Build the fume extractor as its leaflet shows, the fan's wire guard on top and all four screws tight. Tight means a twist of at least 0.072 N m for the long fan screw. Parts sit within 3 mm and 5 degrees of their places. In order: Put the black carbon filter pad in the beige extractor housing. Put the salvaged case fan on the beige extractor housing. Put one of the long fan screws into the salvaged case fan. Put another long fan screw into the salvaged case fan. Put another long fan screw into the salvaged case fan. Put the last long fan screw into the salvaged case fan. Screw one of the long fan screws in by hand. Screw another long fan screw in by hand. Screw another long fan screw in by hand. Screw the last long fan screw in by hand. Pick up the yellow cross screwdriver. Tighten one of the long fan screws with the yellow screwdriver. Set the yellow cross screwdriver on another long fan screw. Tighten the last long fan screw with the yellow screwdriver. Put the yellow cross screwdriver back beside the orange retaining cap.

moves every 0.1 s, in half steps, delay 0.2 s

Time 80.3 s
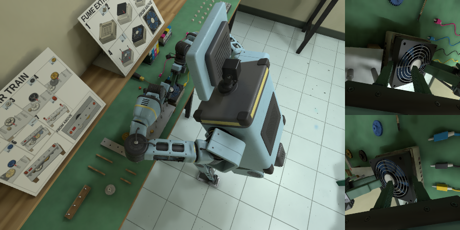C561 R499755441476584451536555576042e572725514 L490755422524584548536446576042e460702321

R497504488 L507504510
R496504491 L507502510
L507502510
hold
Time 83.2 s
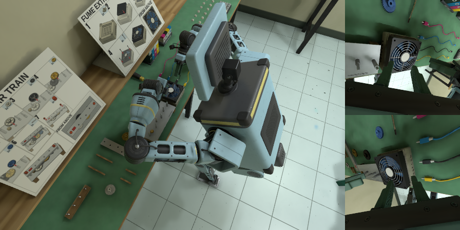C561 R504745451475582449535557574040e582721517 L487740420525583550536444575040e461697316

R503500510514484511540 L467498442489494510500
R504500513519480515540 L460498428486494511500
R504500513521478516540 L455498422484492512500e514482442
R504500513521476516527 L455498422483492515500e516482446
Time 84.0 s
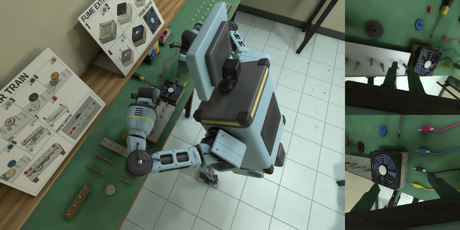C561 R505746455472587460509544589110e583719517 L474740398510592538536461585024e465692299

R504502513519476515500 L455498422483494515500e518500455
R505500515520478515500 L455498422485492514500e522498454
R507502514521478516500 L453498423485492514500
R506500513521478516500 L455496422482492513500
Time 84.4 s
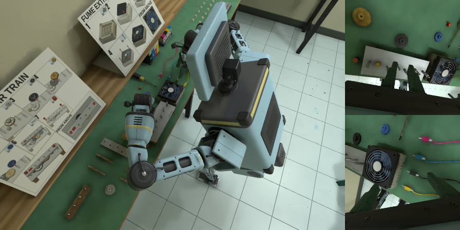C561 R506746458467589469486528595110e585718517 L463739380497597525534477591024e469691289

R504500513519478515500 L456496424482492513500
R504502513519476515500 L454498424485492514500
R503502512515476513500 L452502424488492512500e518528460
R504502509512476510500 L449506423492490511500e522528458
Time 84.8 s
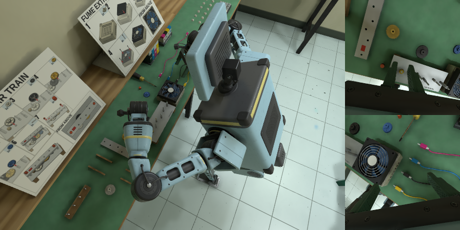C561 R507746461461589476470513595110e589718518 L455739365488598515531489594024e473692280

R503502505505476506500 L443512421495490509500
R503504505501474502500 L442516422497490508500
R501502506498474501500 L443518421499490507500
R501504506498474501500 L443516423501490506500
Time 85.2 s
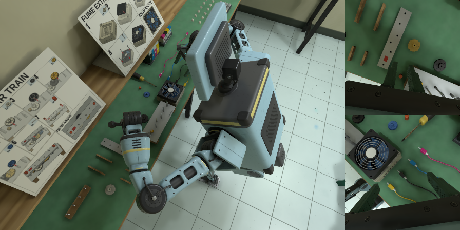C561 R508747463458588477451500587110e593718518 L442740346478597506524499597024e478698270

R502504504498474501500 L444516423501490506500
R502504504500474500500 L443516423501490506500
R503504505500474500500 L443516423502490508500
R503504505498474501500 L441516424500490509500
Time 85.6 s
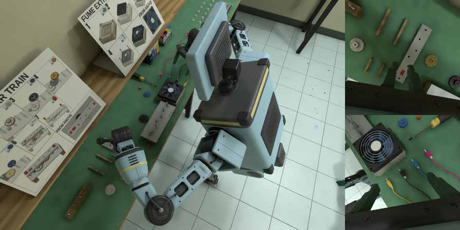C561 R509747464463587468435500576110e594719518 L430743329473596505517500598024e485704262

R502502504499474503500 L443516423499490507500
R502502504501474502500 L443516425501490506500
R502504504500474500500 L445516424501488506500
R502504504498474501500 L445516429502490508500
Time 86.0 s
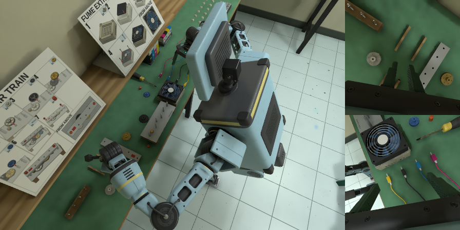C561 R509748465469587461421499562110e594720518 L418747313468595503510500599024e489708257

R502502504500480500500e494504501 L447518441501492506500e502498499
R501502502500486500500 L450520453500494504500
R501502502 L453520472
R501502502500498500500 L456526483
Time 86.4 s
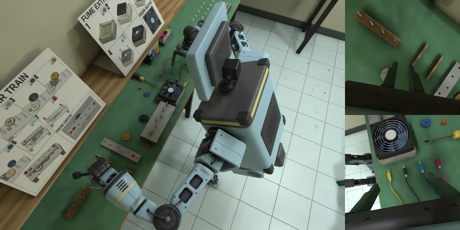C561 R510749466476586456412499547110e592721518 L407750299464593502504499600024e491709256

L455526491
R500500500 L458524492
L465518493
L475512494
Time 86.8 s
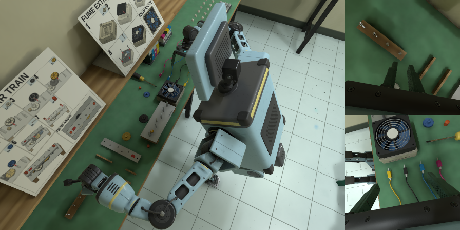C561 R510749466477586455410499543110e592722518 L397755294463593501502499600024e486708260

L488508497
hold
hold
hold
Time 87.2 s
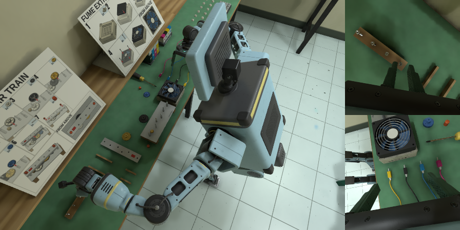C561 R510749466477586455410499544110e592722518 L391759292463593501502499600024e483708263

L499502498
L499506498
L498510496
L496514497
L496516497
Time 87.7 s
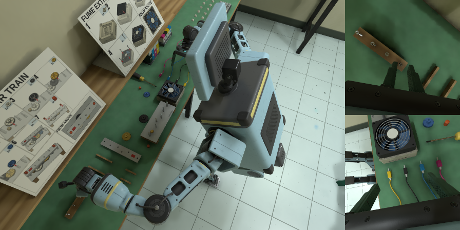C561 R510749466477586455410499544110e592722518 L390760292463593501502499600024e483708263

L496514497
L496510497
L497508499
hold
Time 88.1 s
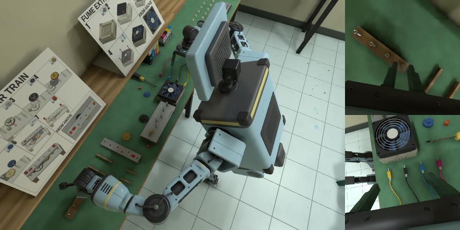C561 R510749466477586455410499544110e592722518 L390763291463593501502499600024e482709263

hold
L500500500
hold
L500500500500500500476
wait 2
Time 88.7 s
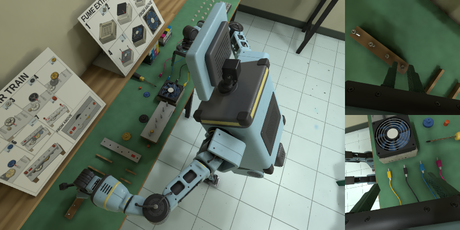C561 R510749466477586455410499544110e592722518 L389764291463593501502499600024e482709264

hold
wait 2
L500498500
L500494500
L499488498
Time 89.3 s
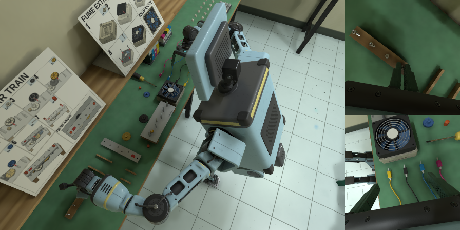C561 R510749466477586455410499544110e592722518 L389764291463593501502499600008e482709264

L499484498
L500484500
L500484500
L500484500
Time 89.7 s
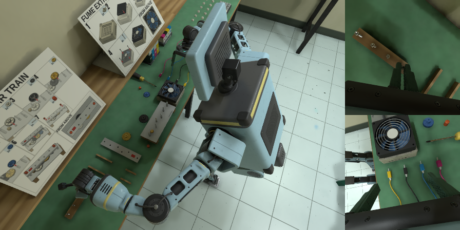C561 R510749466477586455410499544110e592722518 L389761291463593501502499600008e482709264

L500486500
L500488500
L498490501
hold
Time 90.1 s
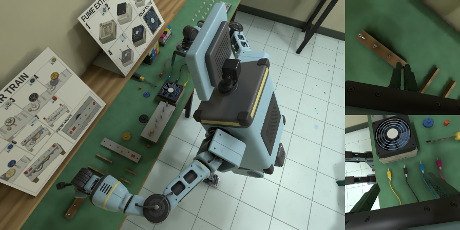C561 R510749466477586455410499544110e592722518 L389758291463593501502499600008e482708264

L501500502
hold
hold
L511492504
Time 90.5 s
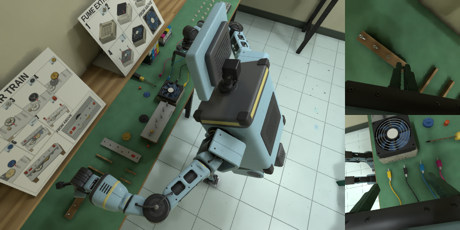C561 R510749466477586455410499544110e592722518 L389757291463593501502499600008e482708264

L521482512
L535472521
L545466529
L550464534
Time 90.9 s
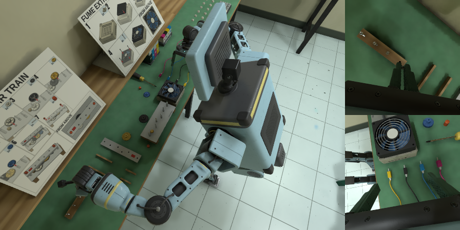C561 R510749466477586455410499544110e592722518 L392754293462593501502499600008e484708263

L550464538500502500500e518492487
L551470549500506500500e514492489
L550476562500510500500e505490497
L550482576499516498500
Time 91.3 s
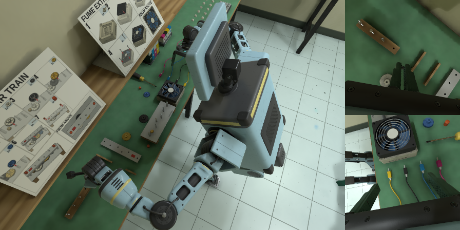C561 R510749466477586455410499544110e592721518 L402748299462592501502500600008e488707259

L550482585501518497500
L551484591501518497500
L551484591500520500500
L550484589500520500500
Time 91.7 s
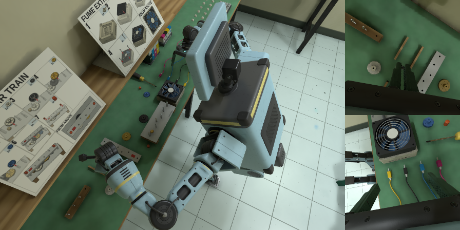C561 R510749466477586455410499544110e592721518 L413743315463593505512500599008e488705259

L552482588502520499500
L552482588502520499500e476476529
L552484588500520500500e475470535
L552484588500518500500
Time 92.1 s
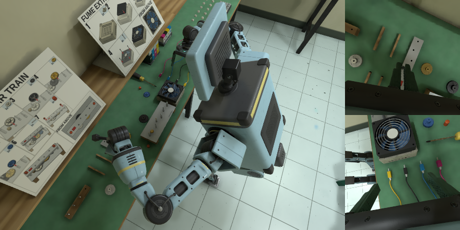C561 R510749466477586455410499544110e592721518 L424739334464593510526500596008e483703264

L552484588500518500500
L552488588500520500500
L553492590500520500500
L551498591502518499500e471472559
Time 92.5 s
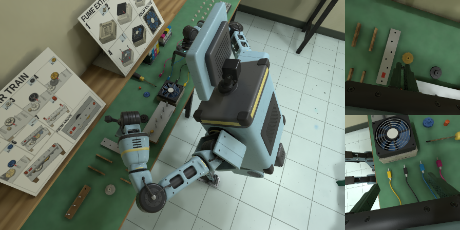C561 R510749466477586455410499544110e592721518 L436735355465593515541500591008e477697272

L551502591502518499500
L550502589500518500500
L550502589500518500500
L550502589500518500500e478480578
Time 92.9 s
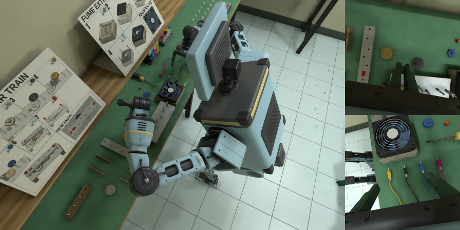C561 R510749466477586455410499544110e592721518 L447735375468593520553500585008e471692285

L551502591502518499500e482480582
L551502591502518499500e486482585
L551504591500518500500e488486590
L550506593500518500500e492488588
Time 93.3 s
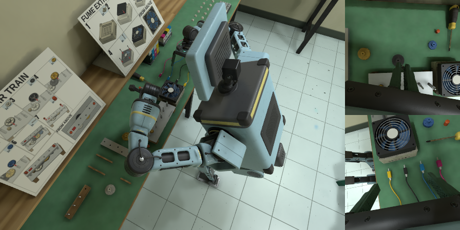C561 R510749466477586455410499544110e591722518 L458736394471593524564500577008e466688302

L550506593502518499500e498492592
L551504591502518499500e503494588
L550502589500518500500
L550502589501516502500
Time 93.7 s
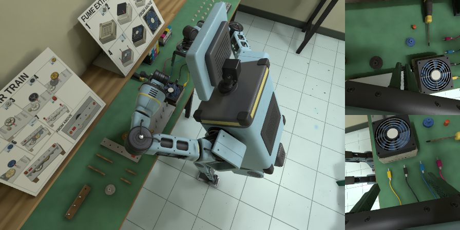C561 R510749466477586455410499544110e592721518 L468737411474593527572500569008e464685321

L547504586501516502500
L541510576502512499500e519500575
L533516564502508499500e517504563
L525520552
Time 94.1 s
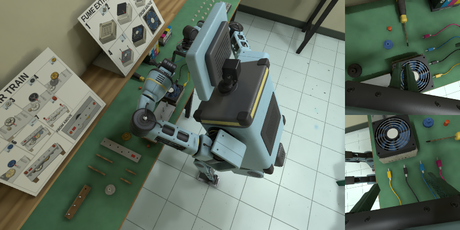C561 R510749466477586455410499544110e591721518 L480738433478593530581500558008e466685341

L521524543500502500500
L518524540
L517524539
L513520531
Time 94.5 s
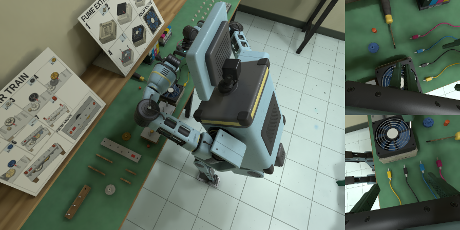C561 R510749466477586455410499544110e592721518 L485742443479593531583500556008e470687353

L511514522
L505508511
hold
L500500500
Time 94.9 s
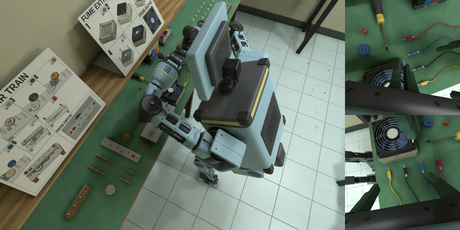C561 R510749466477586455410499544110e592721518 L488746449479593531583500556008e472690360

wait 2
L500502500
hold
L500506500
L500508500
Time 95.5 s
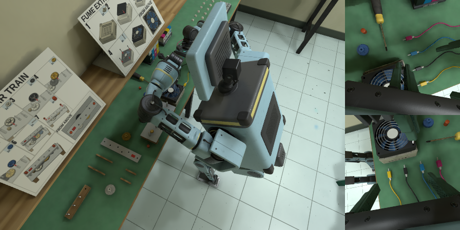C561 R510749466477586455410499544110e592721518 L488746450479593531583500556008e472690360

L500508500
L501508502
L503508501
L500506500
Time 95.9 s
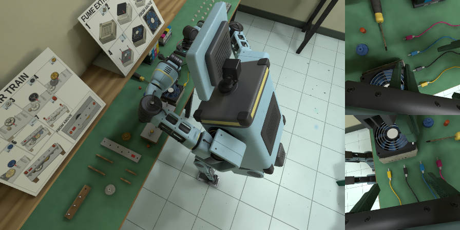C561 R510749466477586455410499544110e592721518 L488748450479593531583500556008e472691360

L500506500
hold
L500502500
hold
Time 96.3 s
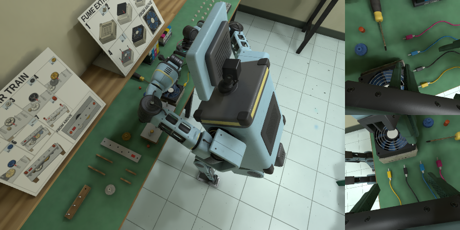C561 R510749466477586455410499544110e592721518 L488749450479593531583500556008e472691361

hold
L499502498
hold
L499506498
L499508498e502494499
L499510498e501500502
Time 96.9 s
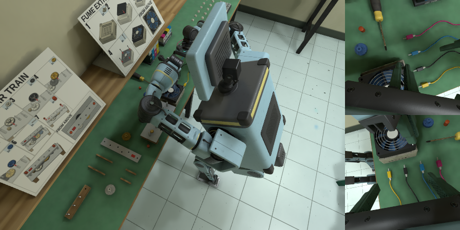C561 R510749466477586455410499544110e592721518 L488750449479593531583500556008e472692361

L500510500e498506501
L498510501e498506501
L500512500e499502498
Re500496500 L500512500
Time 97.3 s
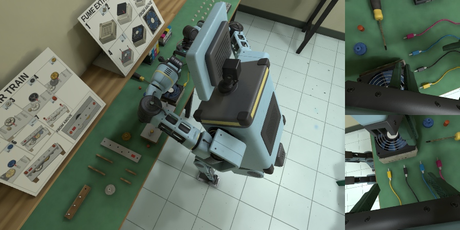C561 R510749466477586455410499544110e592721518 L488752449479593531583500556008e472692361

L500510500
L500506500
L500508500
hold
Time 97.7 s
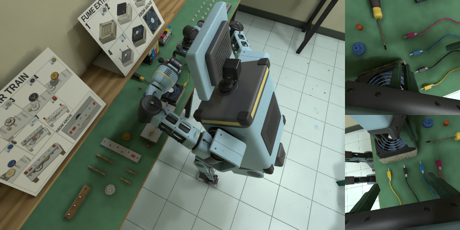C561 R510749466477586455410499544110e592721518 L488754449479593531583500556008e472692361

hold
hold
L500500500500500500516
hold
hold
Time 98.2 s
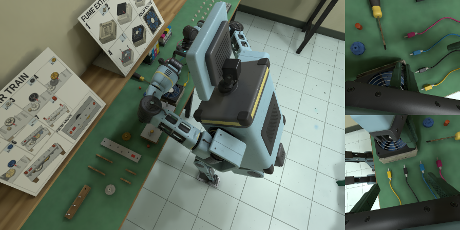C561 R510749466477586455410499544110e592721518 L488755449479593531583500556008e472693361

hold
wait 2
L500490500
L499480498
L496470495
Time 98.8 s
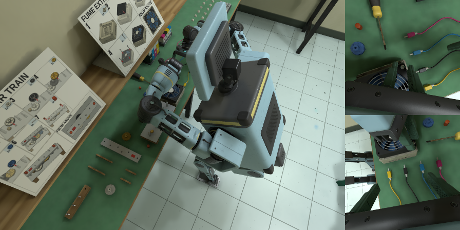C561 R510749466477586455410499544110e592721518 L488755449479593531583500556024e472693361

L494466487500498500500
L487466473500494500500
L479468457500492500500
L470472439500488500500
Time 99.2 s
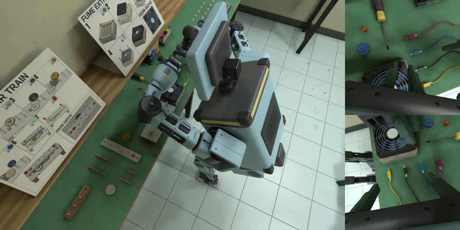C561 R510749466477586455410499544110e592721518 L487748447479593531582500557024e472690359

L465474428500486500500
L460478422500486500500e481484425
L458484418500484500500e485482418
L455492413500484500500
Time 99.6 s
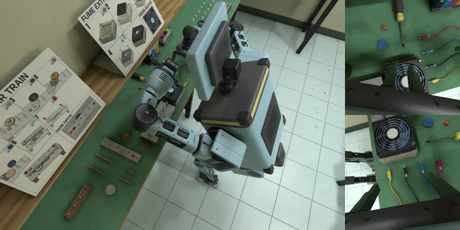C561 R510749466477586455410499544110e592721518 L481743436476592530578500563024e468687348

L455494408499486498500
L453498405497486499500
L453498405498486501500e497504408
L452500406500486500500e504504403
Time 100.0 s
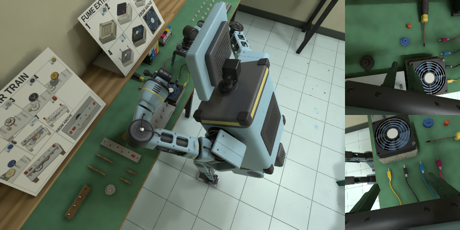C561 R510749466477586455410499544110e592721518 L470740415473593527569499572024e464686329

L452498406500486500500e508510403
L449500405497486499500e512516405
L449498405498486501500e517520407
L450498407500486500500e522522409
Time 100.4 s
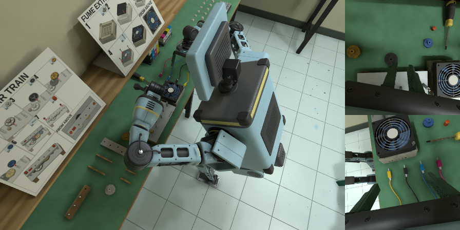C561 R510749466477586455410499544110e592721518 L461740397471592524562499578024e464687308

L450500407500486500500e528520415
L452500406498486501500e532520415
L453500405498486501500e534526423
L452500406499486498500e536526429
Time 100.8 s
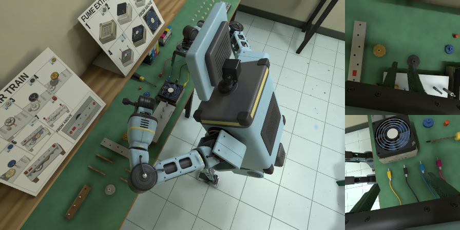C561 R510749466477586455410499544110e592721518 L450740377468592521554499584024e469692288

L450502407499486498500e537526435
L449504409500486500500e538524441
L450508411498484501500
L451510413498484501500
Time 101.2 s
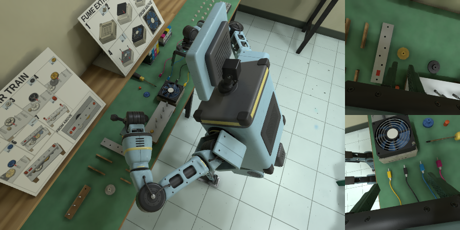C561 R510749466477586455410499544110e592721518 L439740354467593517544499590024e477697272

L449512414500484500500
L450514415500484500500
L452516416500484500500
L451516417498484501500
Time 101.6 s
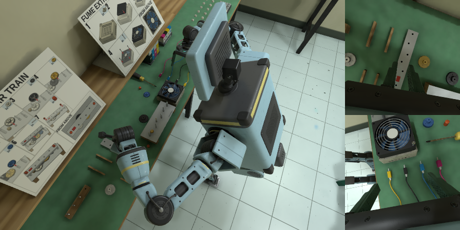C561 R510749466477586455410499544110e592721518 L428742335465593513533499594024e484703263

L450516415498482501500
L449514414500482500500
L449514414500484500500
L450514415501484502500
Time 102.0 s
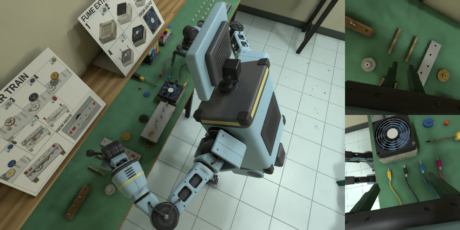C561 R510749466477586455410499544110e592721518 L417746317464593508521500598024e489707258

L452514415499484503500
Re500502500 L452514416498484501500e504498498
L452516424500486500500e495496504
L451516437500488500500e489496510
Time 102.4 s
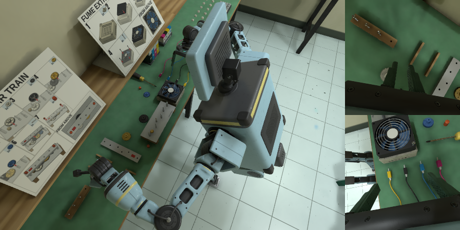C561 R510749466477586455410499544110e592721518 L407749298463593504510500600024e492709255

L456520450500490500500e484498512
L459522467e481498516
L461524479e478496519
L462524485
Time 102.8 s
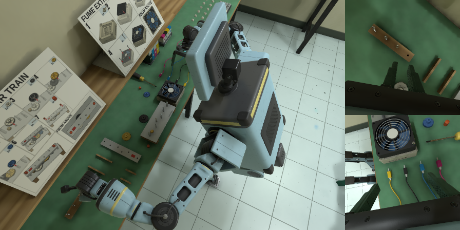C561 R510749466477586455410499544110e592721518 L397753286463593502502499600024e489708257

L463524487
L470522488
L479516493
L489506496
